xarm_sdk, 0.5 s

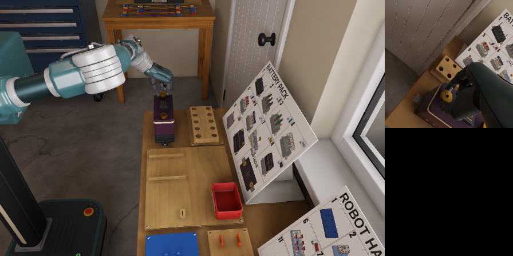R 519 196 122, 0 0 -100, 99 14 0, 9, tips 14 30 125, 15 64 125, 7 45 70, -10 42 62, -22 41 56. Camera 563 -749 758, 6 75 -65, 100 -6 2
arm.set_servo_cartesian([519.2, 195.9, 121.6, -179.8, 0.2, 98.0])
arm.set_gripper_position(81)
arm.move_thumb(14.0, 30.2, 124.6)
arm.move_index(15.3, 64.1, 125.3)
arm.move_middle(6.8, 44.6, 70.2)
arm.move_ring(-10.2, 41.9, 62.0)
arm.move_little(-22.0, 41.0, 56.0)

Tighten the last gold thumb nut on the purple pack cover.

arm.set_servo_cartesian([518.6, 196.0, 121.8, -179.8, 0.2, 98.0])
arm.set_gripper_position(138)
arm.move_thumb(6.9, 26.9, 124.0)
arm.move_index(22.6, 68.1, 125.5)
arm.move_middle(6.7, 44.5, 70.2)
arm.move_ring(-10.2, 41.9, 61.6)
arm.move_little(-21.6, 41.0, 55.2)
